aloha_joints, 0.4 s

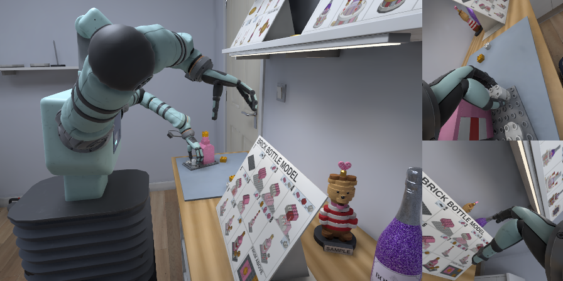R joints 123 87 -81 134 -147 124 -142, 413 -265 383, 16 -27 -95, 93 -27 24, 81, tips 13 -10 103, 18 89 104, 3 89 105. L joints 35 91 -54 122 99 -35 -10, 387 288 49, 1 0 -100, -59 81 -1, 28, tips 13 -18 105, 18 -59 106, 4 -58 105. Torso joints 266. Base. Camera 228 -883 504, 19 94 -29, 98 -20 -2
[0.612, 1.582, -0.938, 2.125, 1.721, -0.613, -0.167, 0.35, 0.013, -0.018, 0.105, 0.018, -0.059, 0.106, 0.004, -0.058, 0.105, 2.141, 1.515, -1.407, 2.347, -2.573, 2.166, -2.479, 1.00, 0.013, -0.010, 0.103, 0.018, 0.089, 0.104, 0.003, 0.089, 0.105, 0.266, 0.000, 0.000, 0.000]

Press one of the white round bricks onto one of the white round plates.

[0.609, 1.575, -0.942, 2.117, 1.717, -0.612, -0.168, 0.30, 0.013, -0.021, 0.105, 0.018, -0.057, 0.106, 0.004, -0.057, 0.105, 2.141, 1.516, -1.407, 2.347, -2.573, 2.166, -2.479, 1.00, 0.013, -0.010, 0.103, 0.018, 0.089, 0.104, 0.003, 0.089, 0.105, 0.266, 0.000, 0.000, 0.000]
